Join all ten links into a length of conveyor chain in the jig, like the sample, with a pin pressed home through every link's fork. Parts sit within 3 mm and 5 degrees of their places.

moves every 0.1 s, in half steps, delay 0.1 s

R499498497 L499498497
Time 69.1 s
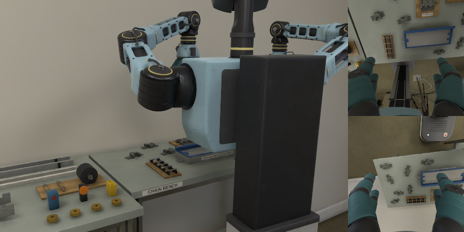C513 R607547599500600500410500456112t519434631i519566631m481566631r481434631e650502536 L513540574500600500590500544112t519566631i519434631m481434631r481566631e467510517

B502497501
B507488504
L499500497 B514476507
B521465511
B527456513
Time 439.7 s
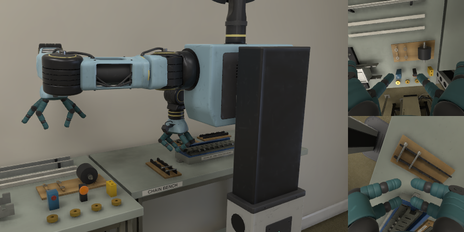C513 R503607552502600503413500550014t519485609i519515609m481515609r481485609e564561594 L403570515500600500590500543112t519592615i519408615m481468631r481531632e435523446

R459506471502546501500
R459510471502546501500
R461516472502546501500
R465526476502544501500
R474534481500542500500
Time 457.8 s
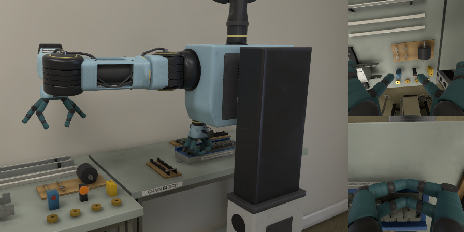C513 R525618572500600500415500448000t519495608i519505608m481505608r481495608e592552607 L404569514500600500590500543112t519592615i519408615m481468631r481531632e435524446

R507498492
R508496490
R511496488
R511494488
R509494487
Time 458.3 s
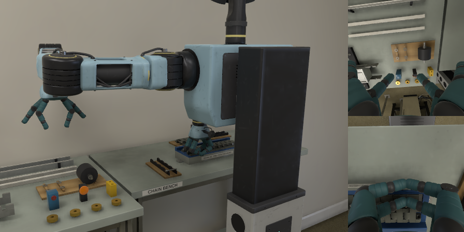C513 R526618571500600500415500448000t519495608i519505608m481505608r481495608e592552607 L403570515500600500590500543112t519592615i519408615m481468631r481531632e435524446

R508496490
hold
hold
hold
R503496499
R503492499t500504496i500491492m500492493r500508492
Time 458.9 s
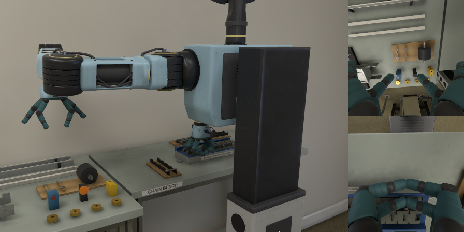C513 R527617569500600500415500448000t519495608i519505608m481505608r481495608e593552607 L403570515500600500590500543112t519592615i519408615m481468631r481531632e435524446

R504484497t500496499i500501498m500502498r500498498
R503476495500502500500t500490501i500509501m500509501r500491501
R500468488500512500500i500510501m500510501r500491501
R493462483500526500500
R484466475502538501500m500504501
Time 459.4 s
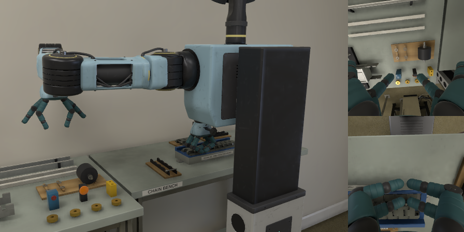C513 R527614569500600500414500449007t519488608i519511608m481511608r481489609e592551607 L403570515500600500590500543112t519592615i519408615m481468631r481531632e435524446

R478472470502542501500r500498500e460504494
R472480464502544501500
R469484465502544501500
R467490464502546501500
R466492466502546501500
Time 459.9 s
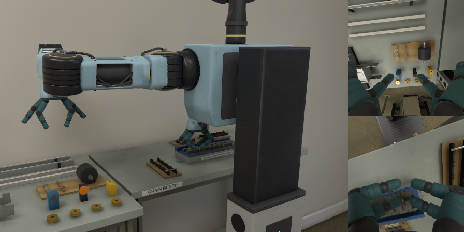C513 R522608562500600501403500477014t519485609i519515609m481515609r481485609e584553606 L403570515500600500590500543112t519592615i519408615m481468631r481531632e435523446

R466494463502544501500
R466494463502544501500
R466496463502544501500
R466496463501544503500
R466496463501544503500
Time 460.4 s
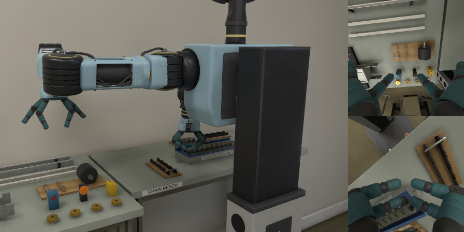C513 R514607555501600502401501511014t519485609i519515609m481515609r481485609e573557601 L403570515500600500590500543112t519592615i519408615m481468631r481531632e435523446

R465498465502544501500
R466500463502546501500
R466502463502546501500e454510468
R466502463502544501500e454498472
R466504466502544501500e452488476
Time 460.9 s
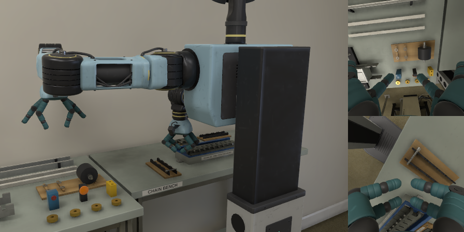C513 R505607547502600503410500544014t519485609i519515609m481515609r481485609e563561593 L403570515500600500590500543112t519592615i519408615m481468631r481531632e435523446

R466506466500544500500e456492472
R466508466500544500500
R468514467500544500500
R470520468502544501500
R476530473502546501500
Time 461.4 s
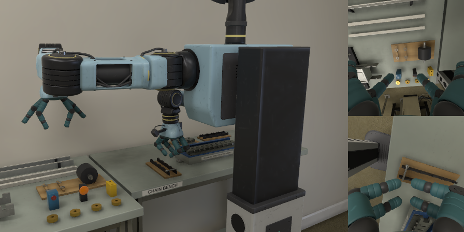C513 R497608540504600503429501571014t519485609i519515609m481515609r481485609e554560587 L403570515500600500590500543112t519592615i519408615m481468631r481531632e435523446

R482536479502542501500
R491544488502530501500
R497544494
R502542496
R501534498
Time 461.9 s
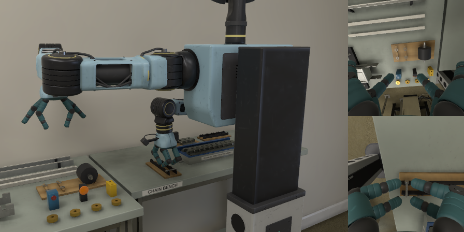C513 R493616536505600503450500587014t519485609i519515609m481515609r481485609e552565580 L403570515500600500590500543112t519592615i519408615m481468631r481531632e435523446

R503526499499500502500
R501516498
R503508499
hold
hold
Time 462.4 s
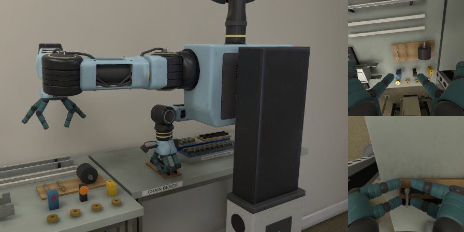C513 R493622535505600503451500587014t519485609i519515609m481515609r481485609e553566579 L403570515500600500590500543112t519592615i519408615m481468631r481531632e435523446

hold
R502502501
R502506501
R502510501
R502510501
hold
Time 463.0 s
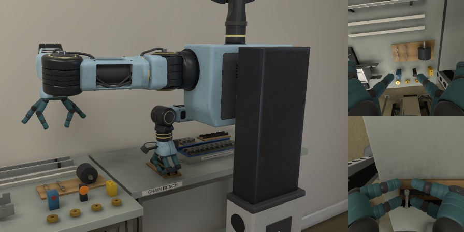C513 R493623536505600503451500587014t519485609i519515609m481515609r481485609e553567579 L403570515500600500590500543112t519592615i519408615m481468631r481531632e435523446

hold
hold
hold
Rt500505500i500495500m500495500r500505500
hold
Rt500505500i500495500m500495500r500505500
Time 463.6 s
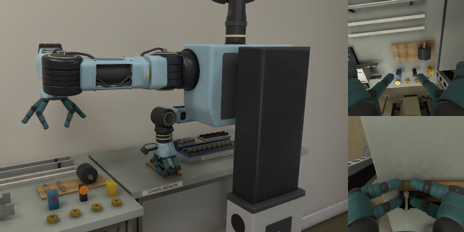C513 R493624536505600503451500587010t519488609i519514609m481513609r481487609e553567579 L403570515500600500590500543112t519592615i519408615m481468631r481531632e435523446

Rt500505500i500495500m500495500r500505500
Rt500505500i500495500m500495500r500505500
Rt500505500i500495500m500497500r500503500
Rt500500499i500500499m500499499r500501499
Rt500500498i500498498m500497497r500503497
hold
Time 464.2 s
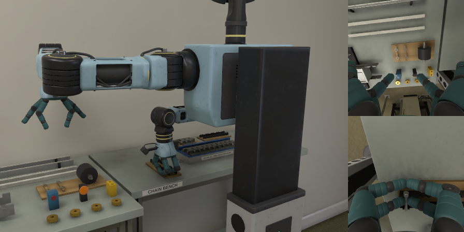C513 R493624536505600503451500587000t519494609i519507610m481509610r481491610e553567579 L403570515500600500590500543112t519592615i519408615m481468631r481531632e435523446

Rt500501499
hold
Ri500499499
R503498499
R503494499
R503486499
R502478501
R502468501500494500500
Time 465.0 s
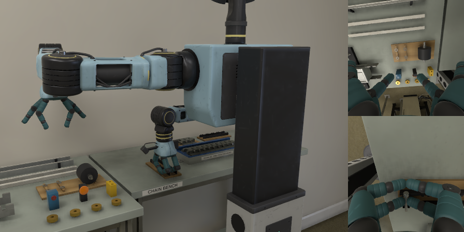C513 R493623536505600503451500587000t519494608i519507608m481509609r481491609e553567579 L403570515500600500590500543112t519592615i519408615m481468631r481531632e435523446

R503458499500480500500
R503450499500468500500e487472516
R504448500500460500500
R509448505500456500500
R515452510500454500500
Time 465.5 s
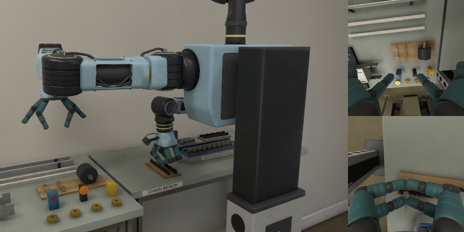C513 R493613536504600504436500576000t519494608i519507608m481509609r481491609e551563582 L403570515500600500590500543112t519592615i519408615m481468631r481531632e435524446

R523460517500452500500
R532470524498452499500
R538482530498454499500
R541490534498454499500
R543496535500454500500
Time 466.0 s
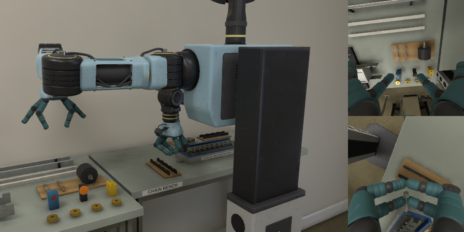C513 R498606541502600504413500549000t519494608i519507608m481509609r481491609e554558588 L403570515500600500590500543112t519592615i519408615m481468631r481531632e435524446

R543498535500454500500
R543500535500454500500
R543502535500454500500
R543502535499452497500
R543504535499452497500
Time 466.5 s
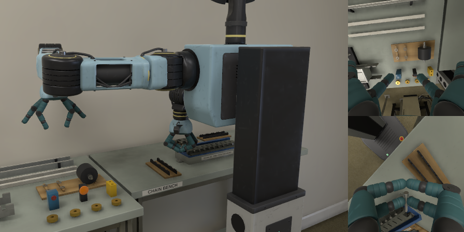C513 R507606548500600504401499517000t519494608i519507608m481509609r481491609e563555597 L403570515500600500590500543112t519592615i519408615m481468631r481531632e435524446

R543504535501454498500
R543506535500454500500e545478531
R541508534500454500500e546476528
R540512535498454499500e547478526
R538516535499454497500
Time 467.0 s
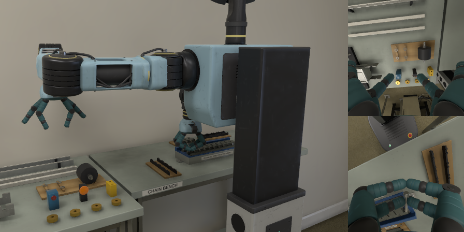C513 R516608556499600503402499481000t519494608i519507608m481509609r481491609e573551604 L403570515500600500590500543112t519592615i519408615m481468631r481531632e435524446

R538520535499454497500
R531526531500456500500
R524534527500462500500
R514538521500472500500
R507536515500484500500
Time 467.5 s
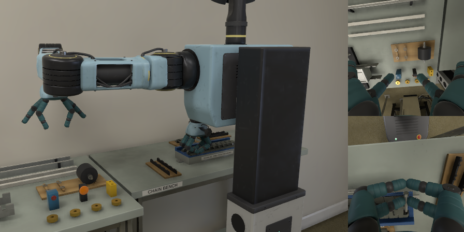C513 R522613563498600502413499451000t519494608i519507608m481509609r481491609e583549607 L403570515500600500590500543112t519592615i519408615m481468631r481531632e435524446

R501528510
R502520505
R501510503
R502504501
hold
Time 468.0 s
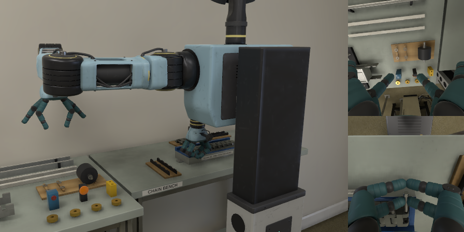C513 R522618565498600502415500447000t519494608i519507608m481509609r481491609e584550607 L403570515500600500590500543112t519592615i519408615m481468631r481531632e435524446

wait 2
R503500499496500498500
R503498499495500497500
R502498501494500494500
R502498501494500494500
R499498502495500497500
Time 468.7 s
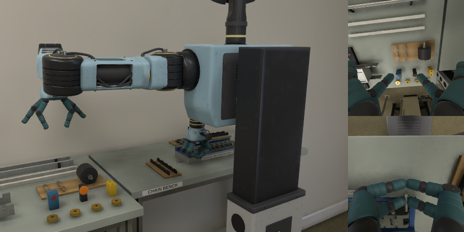C513 R522618565499600500415500447000t519494608i519507608m481509609r481491609e585550607 L403570515500600500590500543112t519592615i519408615m481468631r481531632e435524446

R498500504496500498500
R499500506
R499500506
R498498508
R496498507
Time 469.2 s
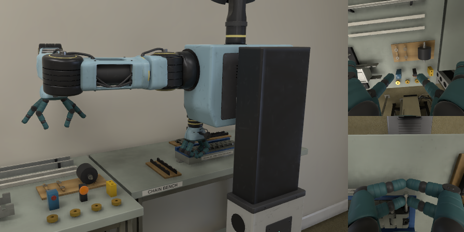C513 R521618566502600497415500447000t519494608i519507608m481509609r481491609e584550607 L403570515500600500590500543112t519592615i519408615m481468631r481531632e435524446

R496498507
R497500505
R499500506
R499500506
R498498508
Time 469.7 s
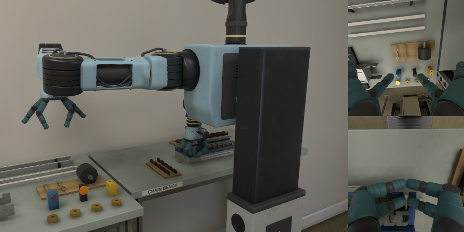C513 R520618567502600497415500447000t519494608i519507608m481509609r481491609e584550607 L403570515500600500590500543112t519592615i519408615m481468631r481531632e435524446

R498498508
hold
hold
hold
hold
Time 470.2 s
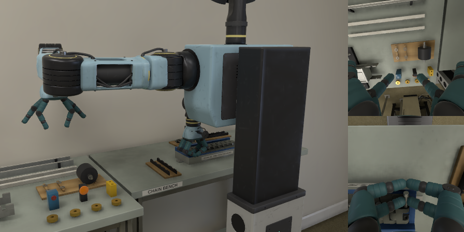C513 R520618568502600497415500447000t519494608i519507608m481509609r481492609e584549607 L403570515500600500590500543112t519592615i519408615m481468631r481531632e435524446

Rt500499500i500500499m500498498r500502498
Rt500497500i500502500m500501499r500499499
Rt500494501i500506501m500504500r500496500
Rt500493501i500506501m500505500r500495500
Rt500495501i500505501r500495500
R503500499r500497500
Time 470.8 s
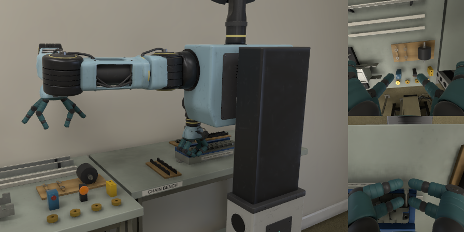C513 R520618569502600497415500447007t519488609i519511609m481512609r481489609e584549607 L403570515500600500590500543112t519592615i519408615m481468631r481531632e435524446

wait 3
Rr500500501
hold
hold
R506500497
R509500491
R513500484501500503500
R515500476503502504500
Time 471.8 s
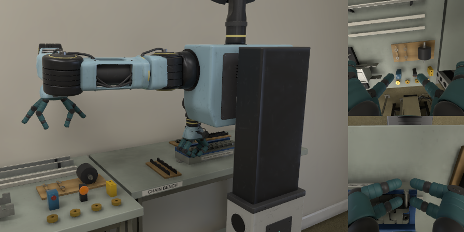C513 R520618568502600497415500447012t519486609i519514609m481514609r481486609e584550607 L403570515500600500590500543112t519592615i519408615m481468631r481531632e435524446

R518500471
R518500471504502502500
R515500476502500501500
R511500483
R508500490
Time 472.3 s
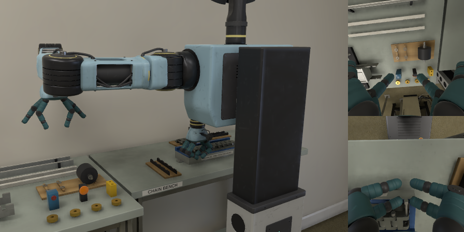C513 R523618563500600500415500448012t519486609i519514609m481514609r481486609e585551607 L403570515500600500590500543112t519592615i519408615m481468631r481531632e435524446

hold
hold
hold
Rt500505500i500495500m500495500r500505500
R503500499
R504502500t500505500i500495500m500495500r500505500
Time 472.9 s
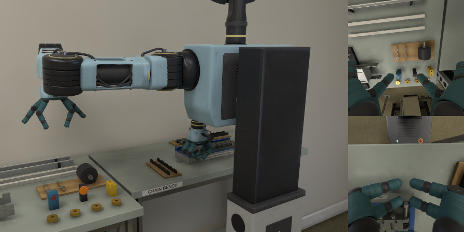C513 R524618562500600499415500447008t519488609i519512609m481512609r481488609e585551607 L403570515500600500590500543112t519592615i519408615m481468631r481531632e435524446

R504502502t500505500i500495500m500495500r500505500
R501502503t500505500i500495500m500495500r500505500
R500502504t500501500i500499500m500499500r500501500
R500500504t500503498i500495497m500495497r500505497
R500500504t500507495i500490492m500490493r500510492
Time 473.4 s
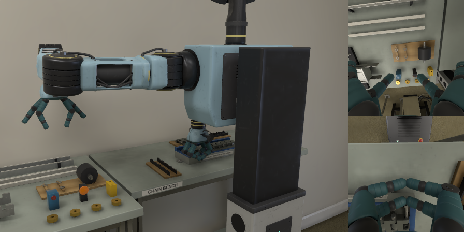C513 R524619562500600499415500447000t519493610i519507610m481507609r481493610e585551607 L403570515500600500590500543112t519592615i519408615m481468631r481531632e435524446

R499498506t500510492i500485487m500486488r500515487
R499496506t500509492m500486488
R499494506t500509492i500486488r500514488
R499494506
R498496508
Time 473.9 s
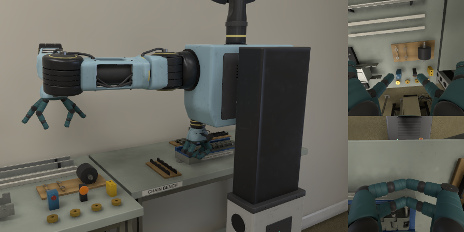C513 R523618563500600499415500447000t519495608i519505608m481505608r481495608e585551607 L403570515500600500590500543112t519592615i519408615m481468631r481531632e435524446

R497498510
R497498510
R497498510
R497498510
R497498510
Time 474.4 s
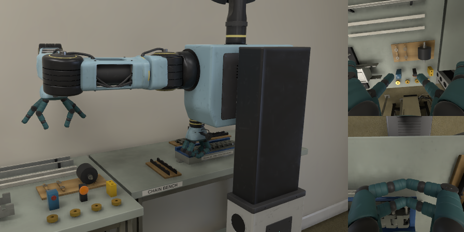C513 R522618565500600499415500447000t519495608i519505608m481505608r481495608e585550607 L403570515500600500590500543112t519592615i519408615m481468631r481531632e435524446

hold
R503500499
R503500499
hold
hold
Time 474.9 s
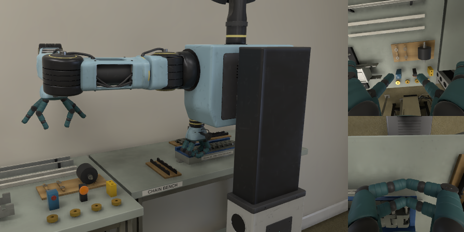C513 R522618565500600499415500447000t519495608i519505608m481505608r481495608e585550607 L403570515500600500590500543112t519592615i519408615m481468631r481531632e435524446

hold
hold
R504498497
R505498496
hold
hold
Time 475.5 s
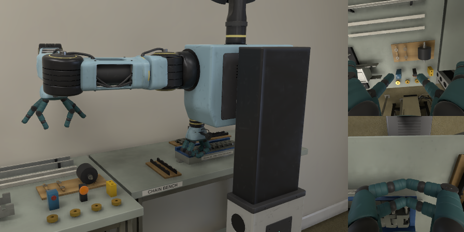C513 R522618565500600499415500447000t519495608i519505608m481505608r481495608e585550607 L403570515500600500590500543112t519592615i519408615m481468631r481531632e435524446

R504500497
hold
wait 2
R500500500
R498500504
R497500505
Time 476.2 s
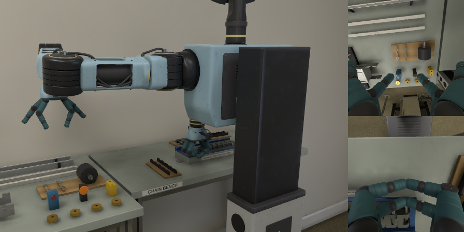C513 R522618564500600499415500447000t519495608i519505608m481505608r481495608e585550607 L403570515500600500590500543112t519592615i519408615m481468631r481531632e435524446

R497498510
R497498510
R495500513
R492500514
R490502518
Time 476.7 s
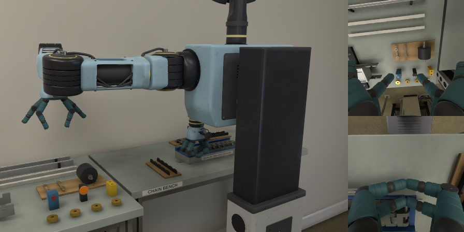C513 R522618565500600499415500447000t519495608i519505608m481505608r481495608e585550607 L404569514500600500590500543112t519592615i519408615m481468631r481531632e435524446

R490500518
R492502519
R493500517
R493500517
R494500515
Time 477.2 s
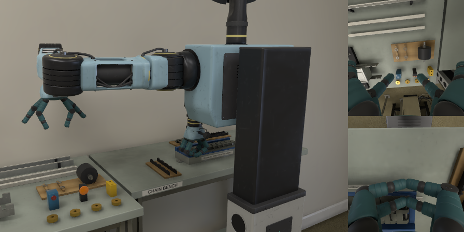C513 R520618567500600499415500447000t519495608i519505608m481505608r481495608e585550607 L404570515500600500590500543112t519592615i519408615m481468631r481531632e435524446

R494500515
R495500513
R495500513
hold
R497500510
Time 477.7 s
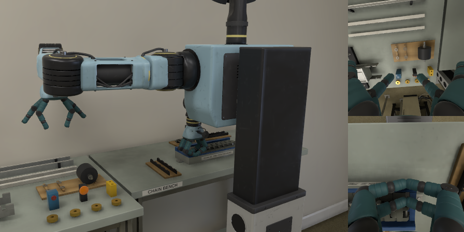C513 R519618569500600499415500447000t519495608i519505608m481505608r481495608e585550607 L404570515500600500590500543112t519592615i519408615m481468631r481531632e435524446

R496500511
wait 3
R498502508
R501502503
R503502499500500500500
R505502496
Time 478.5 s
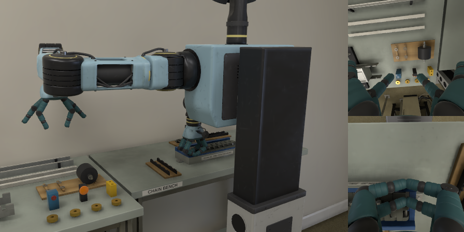C513 R519618569500600500415500447000t519495608i519505608m481505608r481495608e584550607 L404569514500600500590500543112t519592615i519408615m481468631r481531632e435524446

R508500493
R510496490
R512496486
R510494485
R509494487
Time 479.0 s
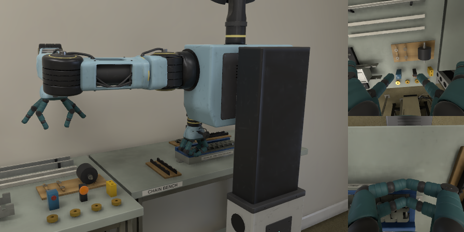C513 R520618568500600500415500447000t519495608i519505608m481505608r481495608e585550607 L403570515500600500590500543112t519592615i519408615m481468631r481531632e435524446

R508496490
hold
hold
hold
R505492496
R508482490
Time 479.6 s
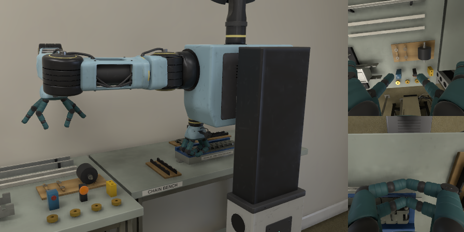C513 R521617566500600500415500447000t519495608i519505608m481505608r481495608e585550607 L403570515500600500590500543112t519592615i519408615m481468631r481531632e435524446

R512468486
R518458485
R524448486
R528446490
R523460495
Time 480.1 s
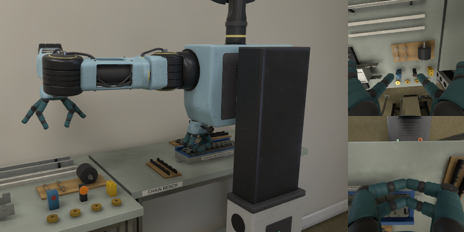C513 R524610563499600500415499447000t519495608i519505608m481505608r481495608e586548608 L403570515500600500590500543112t519592615i519408615m481468631r481531632e435524446

hold
hold
hold
hold
R520480502t500505499i500489495m500490495r500511495
